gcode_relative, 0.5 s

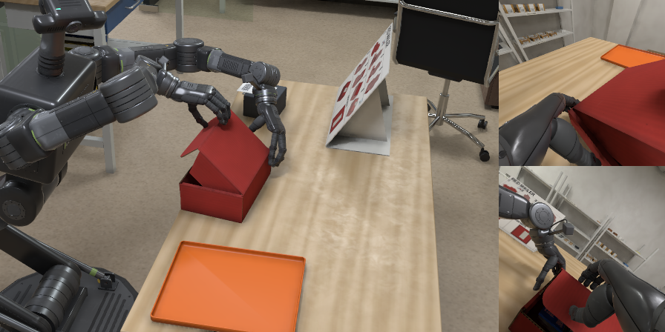R 480 65 181, 44 6 -90, 90 0 44, 45, tips 15 15 124, 21 76 125, 4 75 125, -12 76 122, -28 78 109. L 588 115 65, -39 -40 -83, -83 55 13, 96, tips 15 12 123, 21 -106 124, 4 -106 125, -12 -107 122, -28 -104 102. Base. Camera 757 -1479 1017, -10 84 -53, 99 14 4

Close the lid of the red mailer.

T1 G91 G1 X-1.9 Y-1.5 Z-49.4 A0.5 B-10.4 C-0.5 S27.8
T1 M100 (thumb) 0.7 6.5 0.2
T1 M100 (index) -0.8 -2.2 -0.9
T1 M100 (middle) -0.3 -1.4 0.0
T1 M100 (ring) 0.0 -5.9 0.0
T1 M100 (little) 0.0 -5.6 -0.2
T2 G91 G1 X0.5 Y-0.2 Z-0.3
